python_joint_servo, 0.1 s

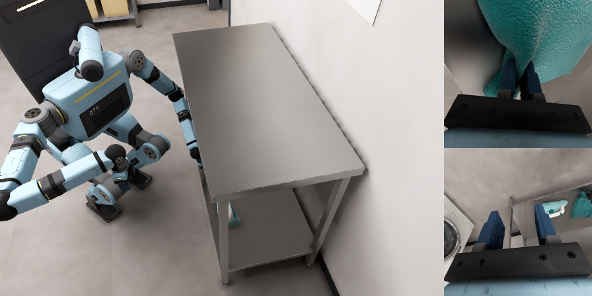R joints 91 54 -86 121 -87 94 -151, 487 -257 790, 0 0 -100, -60 80 0, 48. L joints 9 35 -50 82 -1 -62 3, 471 363 240, 37 32 -87, 66 57 49, 12. Torso joints 13. Camera 1281 -736 1887, -37 57 -73, 84 54 -1
right.servo_j([1.591, 0.950, -1.502, 2.107, -1.511, 1.637, -2.627])
right.gripper.move(0.048)
left.servo_j([0.157, 0.604, -0.865, 1.431, -0.010, -1.076, 0.053])
left.gripper.move(0.012)
torso.move(0.013)

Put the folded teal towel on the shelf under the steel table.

left.servo_j([0.137, 0.587, -0.879, 1.428, -0.173, -1.089, 0.145])
left.gripper.move(0.007)
